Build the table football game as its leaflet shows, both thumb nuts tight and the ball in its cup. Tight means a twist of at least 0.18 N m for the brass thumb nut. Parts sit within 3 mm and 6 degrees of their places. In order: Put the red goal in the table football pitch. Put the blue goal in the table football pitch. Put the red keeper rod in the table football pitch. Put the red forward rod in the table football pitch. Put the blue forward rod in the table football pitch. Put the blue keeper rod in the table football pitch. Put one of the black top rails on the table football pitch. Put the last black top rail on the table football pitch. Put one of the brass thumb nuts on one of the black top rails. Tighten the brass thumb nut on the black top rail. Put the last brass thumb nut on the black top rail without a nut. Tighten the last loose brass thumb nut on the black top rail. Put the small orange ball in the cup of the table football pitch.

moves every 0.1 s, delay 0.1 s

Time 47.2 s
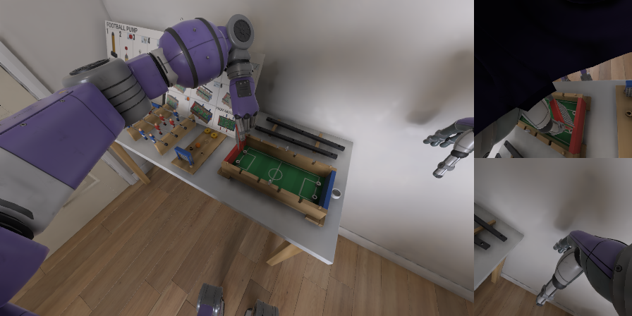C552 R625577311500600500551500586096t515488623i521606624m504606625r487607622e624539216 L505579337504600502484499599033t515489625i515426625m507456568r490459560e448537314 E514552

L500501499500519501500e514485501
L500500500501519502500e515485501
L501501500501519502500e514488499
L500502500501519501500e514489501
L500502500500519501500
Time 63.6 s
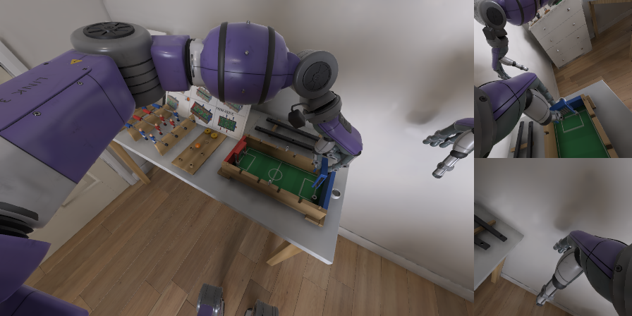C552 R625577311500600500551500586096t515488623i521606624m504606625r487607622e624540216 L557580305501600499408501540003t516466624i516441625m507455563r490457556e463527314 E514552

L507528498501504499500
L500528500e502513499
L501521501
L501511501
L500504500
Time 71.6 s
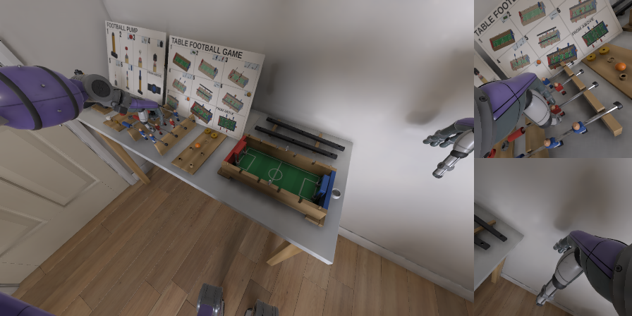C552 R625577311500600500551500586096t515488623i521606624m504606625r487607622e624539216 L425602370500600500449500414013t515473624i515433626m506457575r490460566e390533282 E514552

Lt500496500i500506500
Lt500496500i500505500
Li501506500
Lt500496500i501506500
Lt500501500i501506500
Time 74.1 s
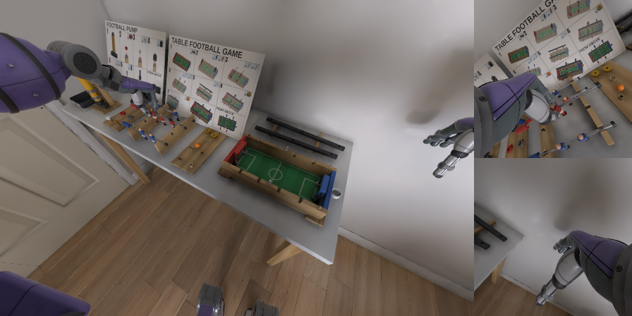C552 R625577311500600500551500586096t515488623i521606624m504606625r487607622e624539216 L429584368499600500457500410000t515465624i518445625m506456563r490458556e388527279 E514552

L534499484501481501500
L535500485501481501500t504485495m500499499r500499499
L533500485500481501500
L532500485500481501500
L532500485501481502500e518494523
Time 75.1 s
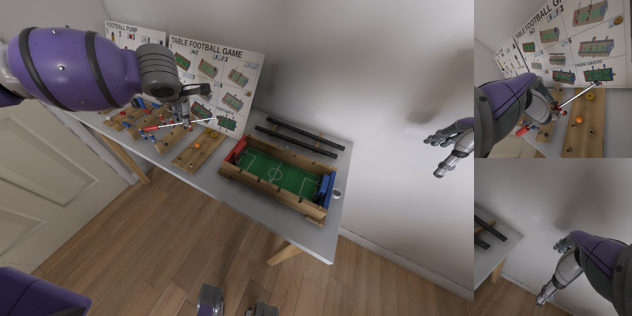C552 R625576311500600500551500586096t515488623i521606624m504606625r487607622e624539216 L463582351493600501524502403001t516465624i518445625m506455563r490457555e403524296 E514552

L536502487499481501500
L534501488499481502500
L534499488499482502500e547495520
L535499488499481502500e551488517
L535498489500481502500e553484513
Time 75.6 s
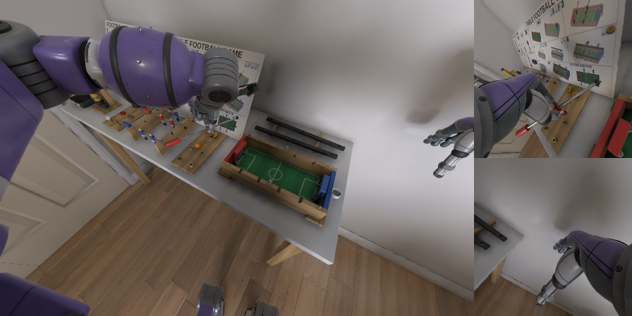C552 R625577311500600500551500586096t515488623i521606624m504606625r487607622e624539216 L482583344491600497555502417001t516465624i518445625m506455563r490457555e427524310 E514552

L535499489500481501500e553483509
L536498489499481501500e554483505
Re500499499 L536498489499481501500e553485500
L536499489499481501500e554487497
L533503489499482501500t504485494i501514494e549491494
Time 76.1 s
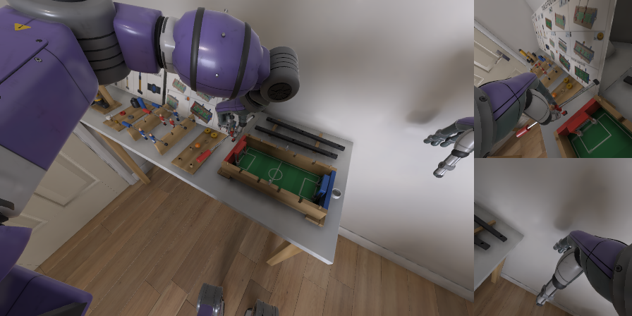C552 R625576311500600500551500586096t515488623i521606624m504606625r487607622e624539216 L500582338490599493581504441001t516465624i518445625m506455563r490457555e454516313 E514552

L528509491499485501500e542497493
L522519492499488501500e532509495
L513526495499493500500e519517498
L505529497e509517500
L501526498t501486496
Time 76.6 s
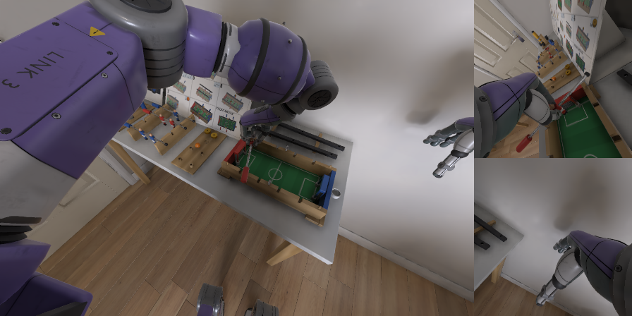C552 R625577311500600500551500586096t515488623i521606624m504606625r487607622e624539216 L513589334491599489593504462000t518465623i517444625m506455563r490457555e474517311 E514552

L501520498
L500510500
hold
Lt500485495
hold
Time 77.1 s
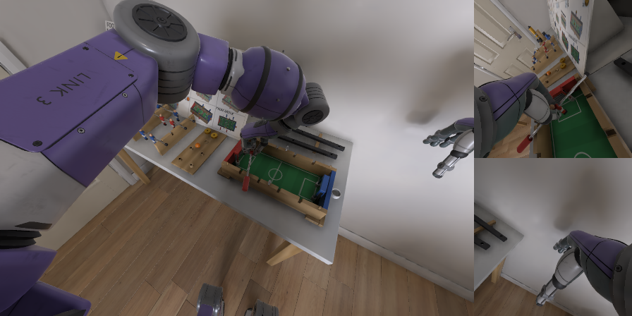C552 R625577311500600500551500586096t515488623i521606624m504606625r487607622e624539216 L514598333491599489593504462001t518465624i517444625m506455563r490457555e475522311 E514552

hold
L500500500500504500500
L500500500499508500500
L500501500498513500500
L500501500497515500500
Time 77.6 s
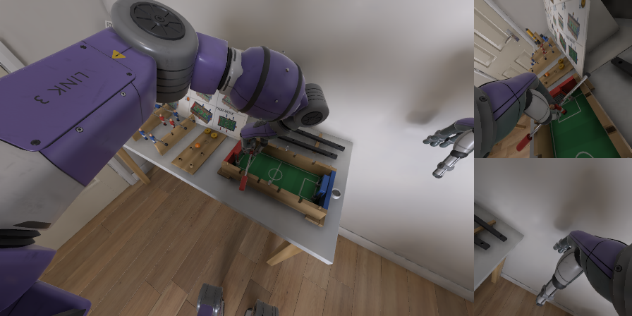C552 R625577311500600500551500586096t515488623i521606624m504606625r487607622e624539216 L514598333490599489590504457000t518465624i516444625m506455563r490457555e475522311 E514552

L500501500497515500500t499486495
L500501500497513500500
L500500500498510500500
L500500500499506500500
L500500500500503500500
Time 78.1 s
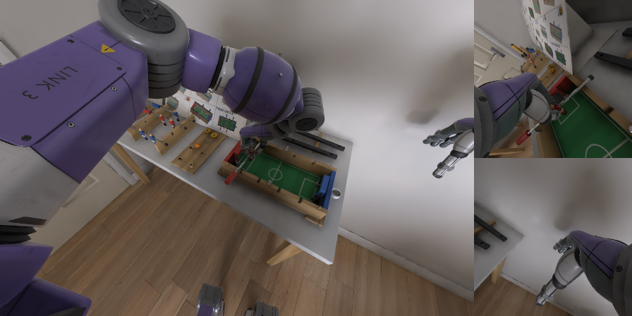C552 R625577311500600500551500586096t515488623i521606624m504606625r487607622e624539216 L513598333487598487577501436000t516465624i516444625m506455563r490457555e472520312 E514552

hold
hold
L500500500500499500500
L501500499500496500500
L501500498501492501500
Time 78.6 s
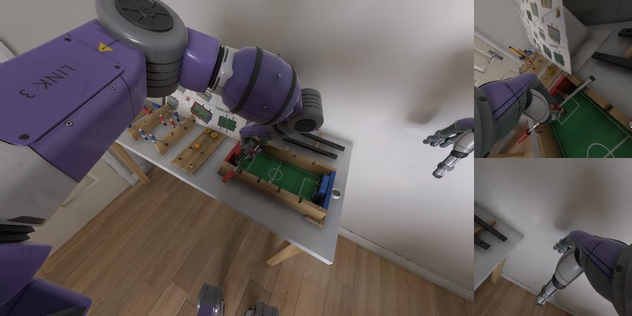C552 R625577311500600500551500586096t515488623i521606624m504606625r487607622e624539216 L513598333487598487576501435000t516465624i516444625m506455563r490457555e472520312 E514552

L501500499501490501500
L501500500501491501500
L500502500501494501500e505499498
L500503500
L500504500
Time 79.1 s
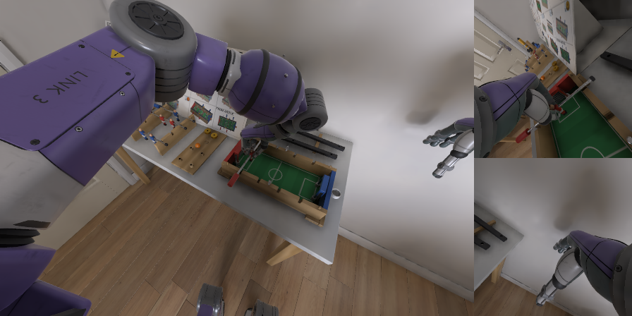C552 R625577311500600500551500586096t515488623i521606624m504606625r487607622e624540216 L514599333487598487584504446000t516465624i516444625m506455563r490457555e475522311 E514552

L500505499
L500505500
L501505501
L501506500
L500506500
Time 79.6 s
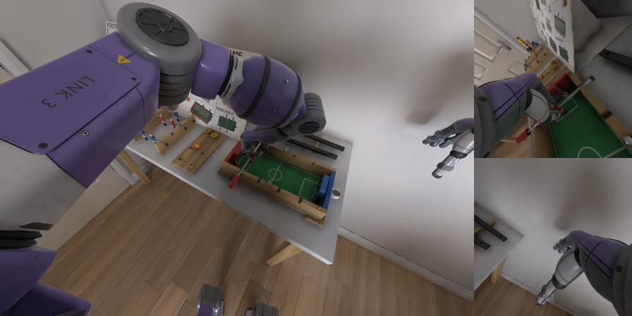C552 R625577311500600500551500586096t515488623i521606624m504606625r487607622e624540216 L514602333487598487584504446000t516465624i516444625m506455563r490457555e476523311 E514552

hold
L500500500
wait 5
Lt501489497i502511496
Lt500496499i500504499
Lt500501500i500499500
Lt500501500i500499500
Lt500502500i500498500
Lt500502500i500498500
Lt500506500i499493500m500500502r500501502
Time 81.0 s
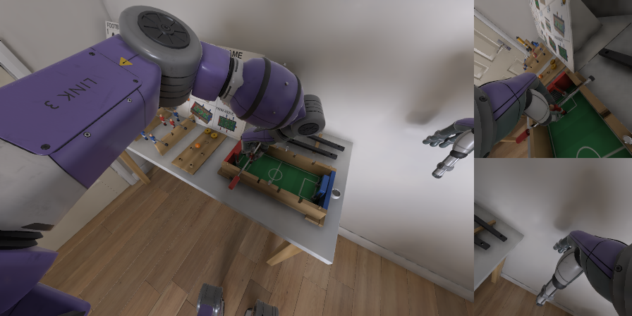C552 R625577311500600500551500586096t515488623i521606624m504606625r487607622e624540216 L514602333487598487584504446004t516467624i516442626m506455563r490457555e476524311 E514552

Lt500507500i499492500m500502506r500501505
Lt500504500m500501504r500501505
Lm500501507r500501505
Lm500499504r500501505
Lm500499504r500501505
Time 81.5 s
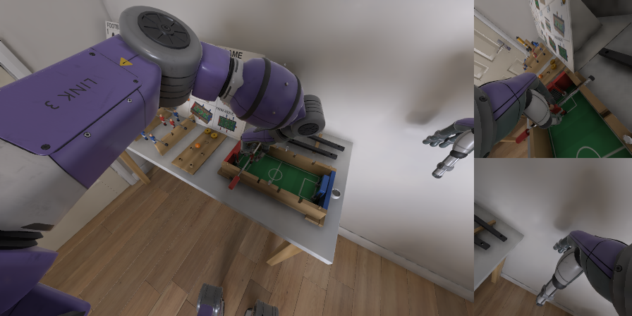C552 R625577311500600500551500586096t515488623i521606624m504606625r487607622e624540216 L514602333487598487584504446013t515473624i516434626m506456568r490458561e476524311 E514552

L500498500m500500502r500501504
L500486500m500500502
L499473500
L493465504501504499500m500500502
L484465509501509499500
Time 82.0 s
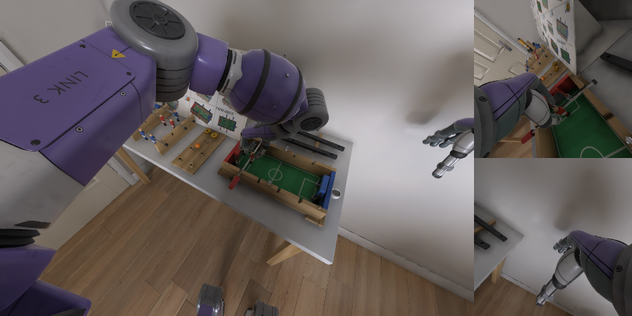C552 R625577311500600500551500586096t515488623i521606624m504606625r487607622e624540216 L514597333487598487584504446013t515473624i515434626m506456573r490460566e474521311 E514552

L473477515501513499500m500501501
L467491519501516499500e461483502
L465499521501518498500e458488501
L465500521501518498500e455492499
L464500520501518498500e455492496
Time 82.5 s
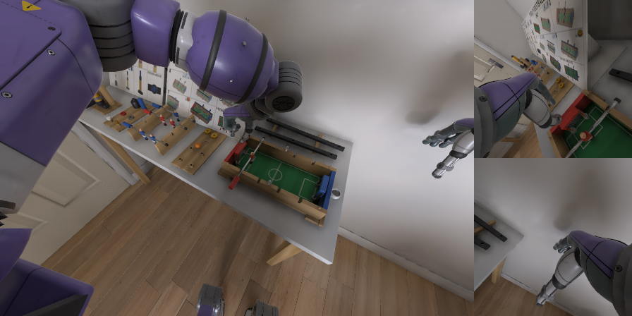C552 R625577311500600500551500586096t515488623i521606624m504606625r487607622e624540216 L500587341487599492569503427013t515473624i515434626m506457574r490460566e456511312 E514552

L463500520501518498500
L462500521501518498500
L462501521500518498500
L461501521500518498500e448509485
L461500520501518498500e449513482
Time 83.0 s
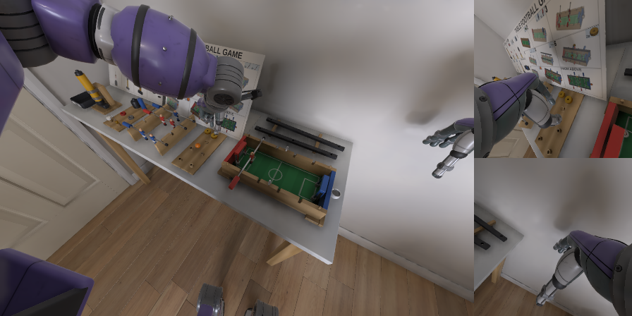C552 R625577311500600500551500586096t515488623i521606624m504606625r487607622e624540216 L481587352489599497541502409013t515473624i515434626m506457574r490460566e431509309 E514552

L462500520501519498500e451515479
L464500519501518497500e455518477
L462499520500518497500
L461499519500518498500
L461500521500519498500
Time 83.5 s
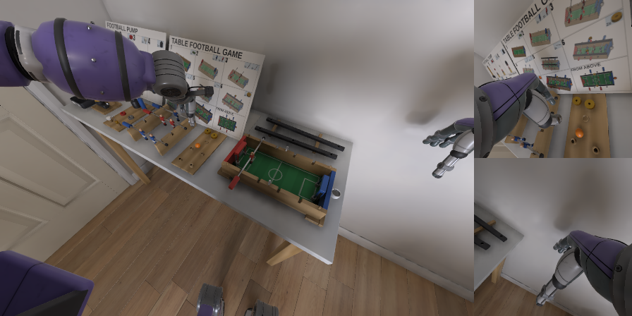C552 R625577311500600500551500586096t515488623i521606624m504606625r487607622e624540216 L462587363493600501509501400013t515473624i515434626m506457574r490460566e406516298 E514552

L462502522499518498500
L462502522499518498500
L461500521500518498500
L461499519500518498500
L463499518500518498500
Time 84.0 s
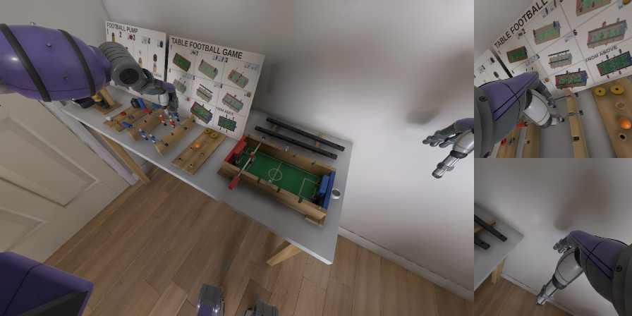C552 R625577311500600500551500586096t515488623i521606624m504606625r487607622e624540216 L441588374497600501476500403013t515473624i515434626m506457574r490460566e396521289 E514552

L467504518500517498500
L472510516499515499500
L483515511499510500500
L493515505500505500500
L498509502
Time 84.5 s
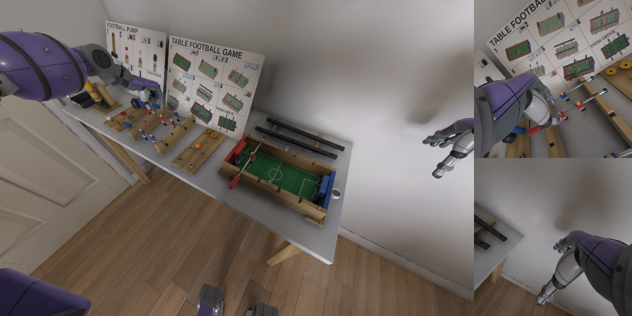C552 R625577311500600500551500586096t515488623i521606624m504606625r487607622e624539216 L426591382500600499451500413013t515473624i515434626m506457574r490460566e398527292 E514552

L499504500
hold
hold
L499510502
L499520505
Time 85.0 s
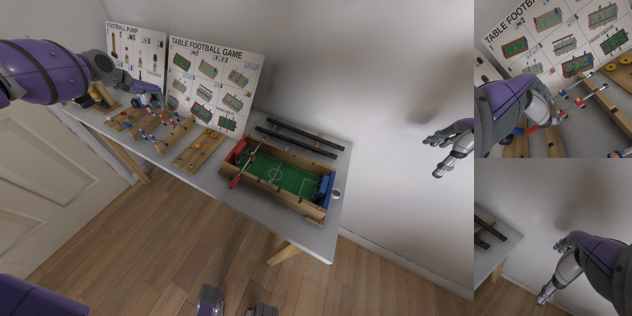C552 R625577311500600500551500586096t515488623i521606624m504606625r487607622e624540216 L425594383500600500450500413013t515473624i515434626m506457574r490460566e399528292 E514552

L499524504
L499520501
L499511499
hold
hold
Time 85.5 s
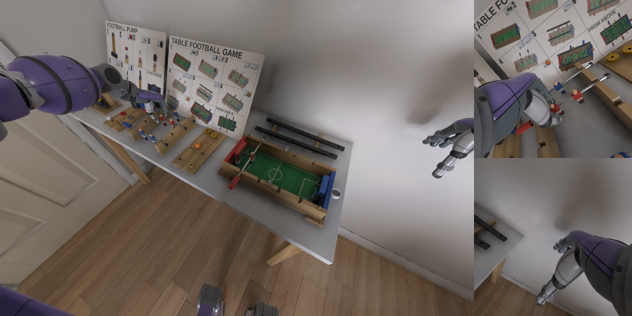C552 R625577311500600500551500586096t515488623i521606624m504606625r487607622e624540216 L425603384500600500450500413013t515473624i515434626m506457574r490460566e401533295 E514552

Lt500498500i500503500
Lt500496500i500506500
Lt499496500
Lt499496500i500506500
Lt500496500i501506500
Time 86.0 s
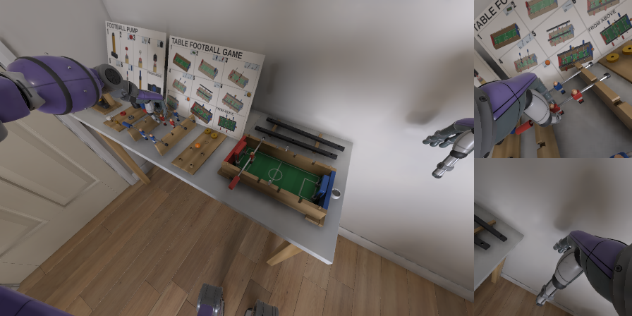C552 R625577311500600500551500586096t515488623i521606624m504606625r487607622e624540216 L425603384500600500450500413007t515469624i516439626m506457574r490460566e401533295 E514552

Lt500496500i501506500
Lt500496500i501507499
Lt500496500i500501499
Lt501496499i501507498
Lt501491497i502512496m500500497r500500497
